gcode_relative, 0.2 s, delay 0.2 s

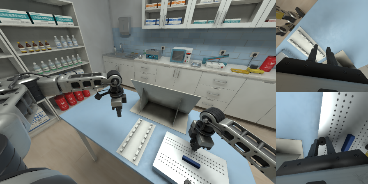R 464 -101 56, 0 0 -100, -96 -28 0, 24. L 400 302 157, 0 0 -100, 82 57 0, 29. Base. Camera 119 40 538, 74 38 -55, 46 -89 0

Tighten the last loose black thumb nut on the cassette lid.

T1 G91 G1 X0.0 Y0.0 Z0.0 A0.0 B-0.1 C-3.5 S36.4
